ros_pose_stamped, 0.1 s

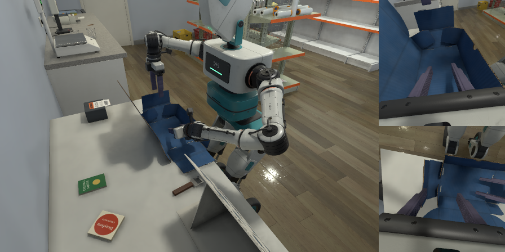R 388 -177 971, 0 -1 -100, 0 100 -1, 85. L 371 -4 833, 2 -87 -49, -100 -2 0, 54. Base. Camera 748 871 1522, -38 -72 -58, -88 47 -1
right_pose: {position: {x: 0.3882, y: -0.1774, z: 0.9709}, orientation: {x: -0.001, y: 1.000, z: -0.003, w: 0.000}}
right_gripper: {position: 0.0852}
left_pose: {position: {x: 0.3713, y: -0.0035, z: 0.8327}, orientation: {x: 0.617, y: -0.606, z: 0.359, w: 0.352}}
left_gripper: {position: 0.0540}
base: {forward: 0.0000, left: 0.0000, turn_left: 0.000}

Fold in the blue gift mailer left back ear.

right_pose: {position: {x: 0.3861, y: -0.1505, z: 0.9619}, orientation: {x: -0.001, y: 1.000, z: -0.001, w: 0.000}}
left_pose: {position: {x: 0.3734, y: 0.0182, z: 0.8352}, orientation: {x: 0.621, y: -0.616, z: 0.344, w: 0.340}}
